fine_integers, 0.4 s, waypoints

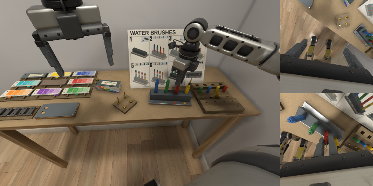R 406 -356 122, 1 0 -100, 36 -93 0, 14. L 403 -15 292, 0 0 -100, 0 -100 0, 110. Camera 114 -33 448, 65 -29 -71, -41 -91 0
40594,-35556,12220,-30872,-5748,-103,1372,40308,-1542,29250,31413,7,-3,11000

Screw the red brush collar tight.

40596,-35586,12220,-30285,8316,-21,0,40300,-1561,29222,31414,28,-1,11000
